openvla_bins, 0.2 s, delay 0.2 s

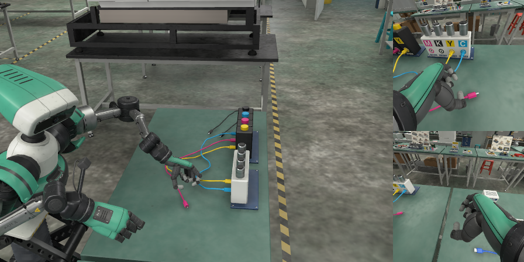R -180 247 1040, 21 49 85, 94 14 -31, 19, tips 17 23 106, 17 71 107, 6 44 74, -10 41 66, -22 39 60. L -31 213 1460, 19 98 1, -94 19 -29, 18, tips 16 -24 107, 17 -70 108, 7 -44 74, -10 -40 66, -21 -39 60. Base. Camera 1754, -3 -88 -48

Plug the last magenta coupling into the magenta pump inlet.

128 128 128 128 128 128 50 128 128 128 128 128 128 128 128 128 128 128 128 128 128 128 126 135 127 128 128 128 49 128 128 128 128 128 128 128 128 128 128 128 128 128 128 128 128 128 128
